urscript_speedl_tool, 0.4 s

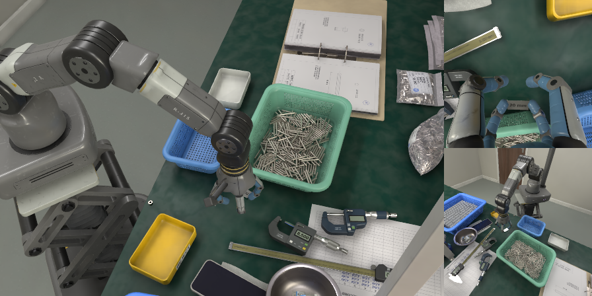R -20 797 487, 0 100 0, -16 0 99, 46, tips 0 -28 122, 25 0 121, 0 32 123, -31 0 123. Camera 863, -5 78 62, 100 7 0

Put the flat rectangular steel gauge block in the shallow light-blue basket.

speedl(in_tool([0.038, 0.050, -0.076, 0.01, 0.00, 0.16]), a=5)
rq_move(191)
set_thumb([0.000, 0.000, 0.000])
set_index([0.000, 0.000, 0.000])
set_middle([0.000, 0.000, 0.000])
set_ring([0.000, 0.000, 0.000])
